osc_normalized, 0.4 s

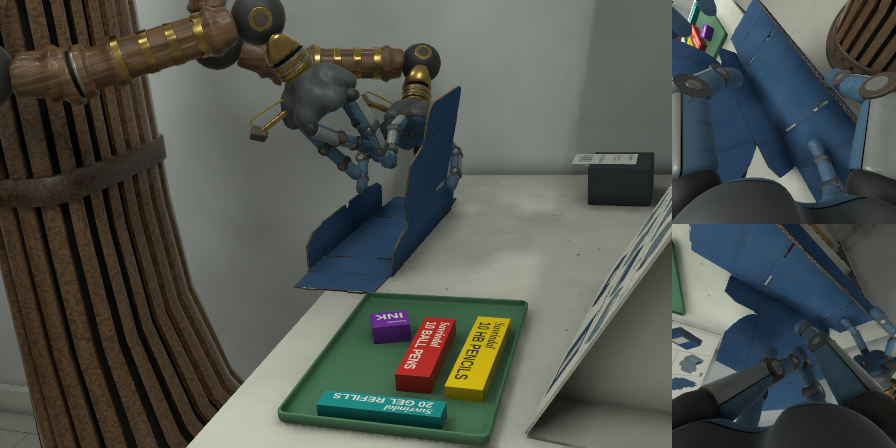R 437 14 963, 43 28 -86, 11 93 36, 0, tips 0 28 161, 32 5 190, -1 36 190, -34 4 190. L 448 208 870, 2 -71 -70, -100 2 -6, 152, tips 0 85 179, 85 0 179, -1 -87 179, -75 -1 178. Base. Camera 836 -1153 1254, -35 89 -30, 94 34 -9

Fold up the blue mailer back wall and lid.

[-0.049, -0.020, 0.006, 0.004, 0.025, 0.012, 1.00, 0.000, 0.000, 0.000, 0.000, 0.000, 0.000, 0.000, 0.000, 0.000, 0.000, 0.000, 0.000, 0.003, -0.001, -0.006, 0.000, 0.000, 0.000, -0.38, 0.000, 0.006, -0.007, 0.000, 0.000, 0.000, 0.000, 0.000, 0.000, -0.016, 0.005, -0.021, 0.000, 0.000, 0.000]
